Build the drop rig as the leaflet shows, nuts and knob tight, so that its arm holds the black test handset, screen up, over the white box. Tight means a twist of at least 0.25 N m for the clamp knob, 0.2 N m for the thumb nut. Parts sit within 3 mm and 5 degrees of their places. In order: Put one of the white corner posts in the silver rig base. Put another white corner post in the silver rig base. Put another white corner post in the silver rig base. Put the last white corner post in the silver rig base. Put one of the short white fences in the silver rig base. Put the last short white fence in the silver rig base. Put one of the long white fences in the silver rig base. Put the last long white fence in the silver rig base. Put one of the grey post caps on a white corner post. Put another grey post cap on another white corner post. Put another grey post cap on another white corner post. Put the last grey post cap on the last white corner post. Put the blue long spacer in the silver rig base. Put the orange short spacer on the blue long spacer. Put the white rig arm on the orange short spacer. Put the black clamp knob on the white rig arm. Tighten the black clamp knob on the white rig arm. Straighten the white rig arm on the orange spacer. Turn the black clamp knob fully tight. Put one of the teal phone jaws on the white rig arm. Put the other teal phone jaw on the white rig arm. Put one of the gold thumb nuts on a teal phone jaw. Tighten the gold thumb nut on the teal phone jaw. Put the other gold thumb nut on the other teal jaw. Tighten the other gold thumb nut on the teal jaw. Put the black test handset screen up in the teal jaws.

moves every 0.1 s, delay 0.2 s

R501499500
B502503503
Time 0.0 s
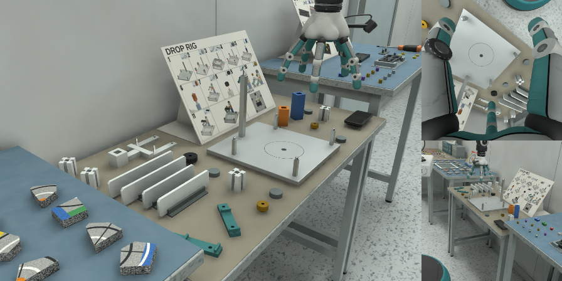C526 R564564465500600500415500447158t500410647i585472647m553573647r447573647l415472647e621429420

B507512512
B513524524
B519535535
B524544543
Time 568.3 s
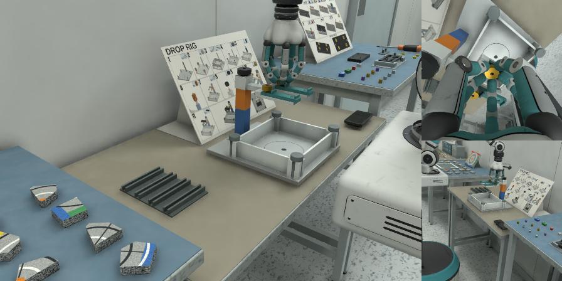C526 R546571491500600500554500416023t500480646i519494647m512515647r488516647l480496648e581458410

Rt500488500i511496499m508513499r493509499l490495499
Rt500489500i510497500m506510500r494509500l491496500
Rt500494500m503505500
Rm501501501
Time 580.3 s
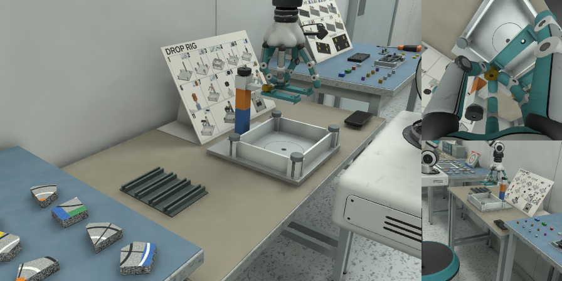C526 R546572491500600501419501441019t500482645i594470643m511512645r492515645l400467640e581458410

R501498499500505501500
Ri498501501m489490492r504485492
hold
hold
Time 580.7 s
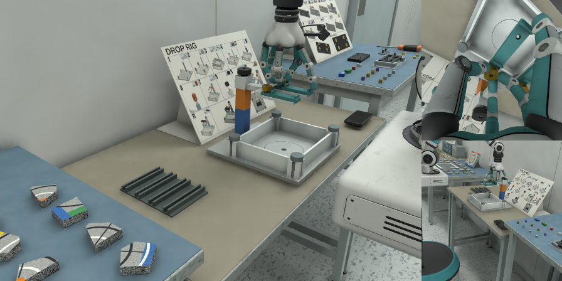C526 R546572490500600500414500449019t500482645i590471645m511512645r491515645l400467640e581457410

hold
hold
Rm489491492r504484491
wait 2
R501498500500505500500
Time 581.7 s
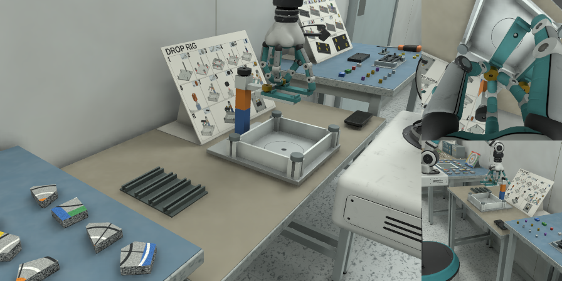C526 R547572490500600500410500456019t500482645i589471645m511513644r490515645l400467640e581458410

R502498500500512500500
R501498499500506500500
hold
Rt501516490m486491491r507486491
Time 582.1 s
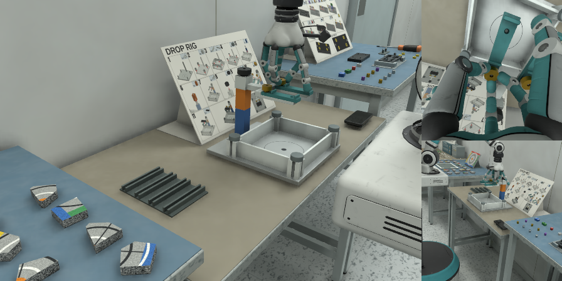C526 R547572491500600500403500475019t500483645i589471645m511513645r489514645l400467640e581458410

hold
Rt501512493m491492494r506489494
Rt500504498m496498498r502496498
Rt500499500m500501500r499500500
Rm500501500r499500500
Rt500499500r499500500
Rm500501499r500500499
Rt500497499m501502499r498502499
Rt500492500i508497496m504508500r496506500l496499497
Rt500492501i513496492m504508501r496507501l492497493
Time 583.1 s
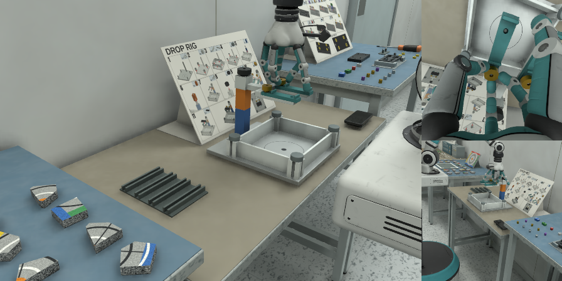C526 R547572491500600500403500476023t500480645i589471645m513514645r488516646l400467640e581457410

Ri513496492m503507502
Rt500497501i513496491l494498495
Ri512496491m501502501l494499495
R501499500500499500500i509497493l495499496
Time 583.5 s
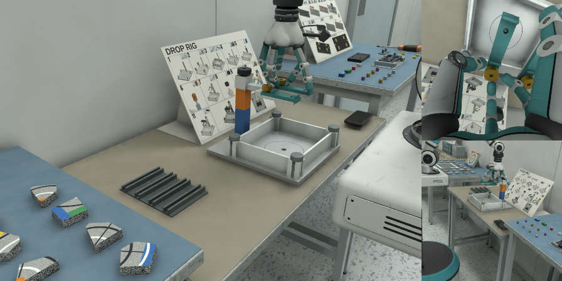C526 R547572491500600500403500476038t500473646i599468639m516521646r484522646l397466638e581458410

R501499500500494500500i506498495l490497491
R501499499500487500500
R500499499500479500500
R500499499500473500500l496499496
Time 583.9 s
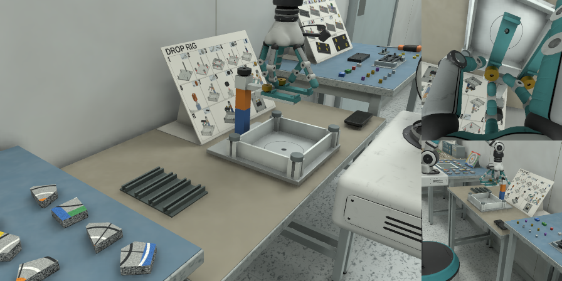C526 R547572491500600500404500472041t500471646i612464630m517523646r484523646l394466635e581458410

R500499500500471500500l496499496
R501499500500472500500l498499498
R501499499500477500500
R502499499500483500500l497499497
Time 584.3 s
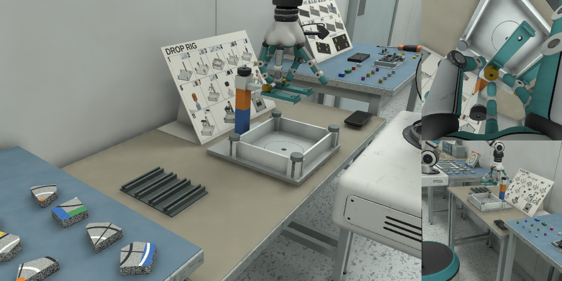C526 R546572491500600500424500435041t500471646i613463629m517523646r484523646l390464632e581458410

R501499500500491500500
R501499500
hold
hold
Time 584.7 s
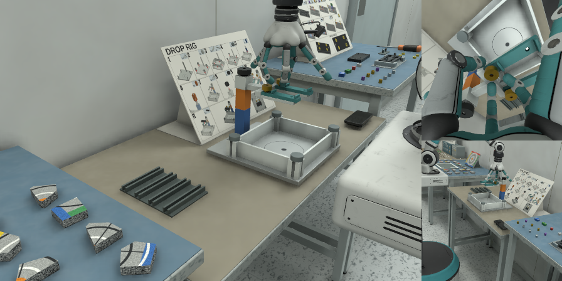C526 R547572491500600500439500421041t500471646i613463629m517523646r484523646l389464631e581458410

hold
hold
R501500499
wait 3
Rt500503500m498497500r501498500l498499498
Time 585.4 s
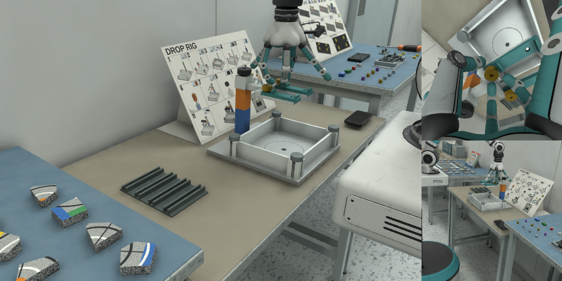C526 R547572491500600500439500421041t500471646i613463629m517523646r484523646l389464631e581458410

Rt500506500m496495500r503495500
Rt500509500m494492500r505493500
Rt500511500m493491500r507491500
Rt500507500m496495500r504495500l499500499
Rt500506497i499500501m496495497r503496497l500501500
Rt500513492i496501503m492490492r507491493l503501502
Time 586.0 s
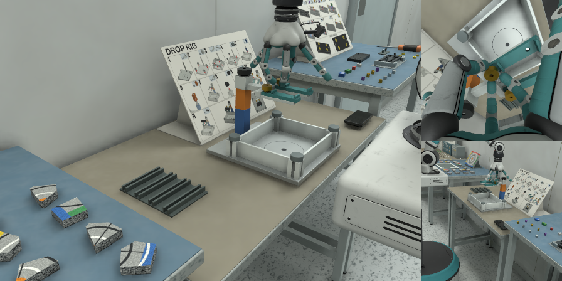C526 R547572491500600500439500421022t500481647i613463629m511516647r489516647l388463630e581458410

Rt500520486i494502506m488484487r511485488l505502504
Rt500520486i494502505l506502505
Rt500520487i494502505m488484489r511485490l504501503
Ri494502505l503501502
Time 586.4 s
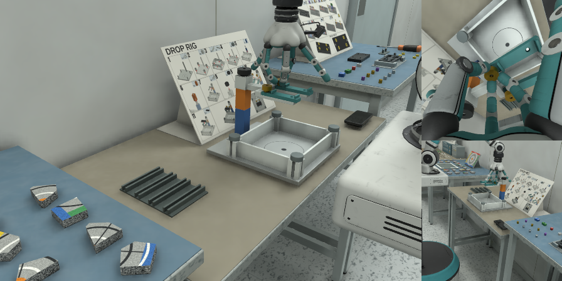C526 R547572491500600500439500421019t500483646i609464632m511514646r489514645l394466635e581458410

Ri494502505
Ri494502504
Ri497501502l498499499
hold
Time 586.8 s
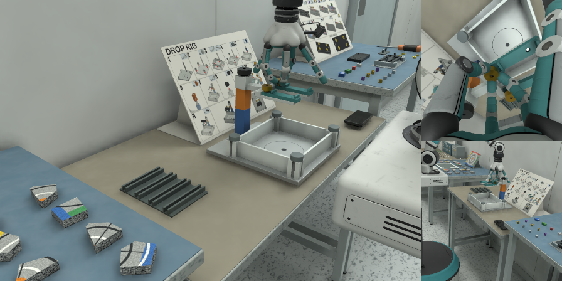C526 R547572491500600500439500421019t500483645i602467639m511514646r490514645l403469642e581458410

Ri497501502m487484488
hold
hold
hold
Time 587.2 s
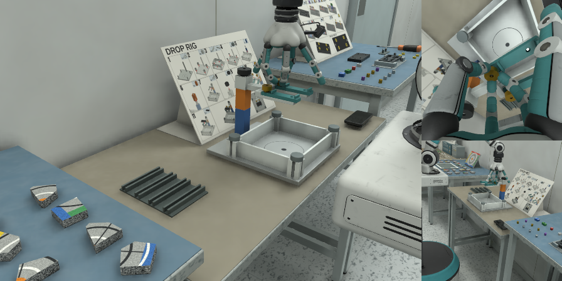C526 R547572491500600500439500421019t500483645i599468640m511514646r490514645l401468640e581458410

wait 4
R500497499
hold
hold
R501497499501503501500
R501497499501507501500
R500498499500511500500
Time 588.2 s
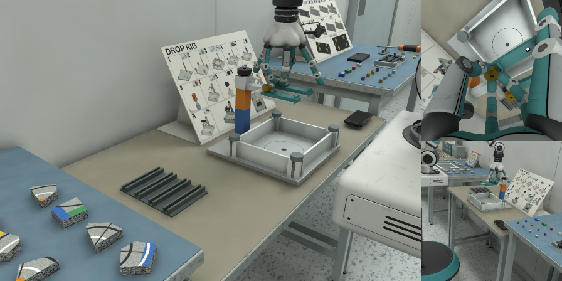C526 R547572491500600500439500421019t500483645i596469642m511514646r490514645l400468640e581458410

R500498499500515500500
R500497499500516500500m485486488l501500500
R500497499500516500500
R500498499500517500500m483487488r508484490l502501501
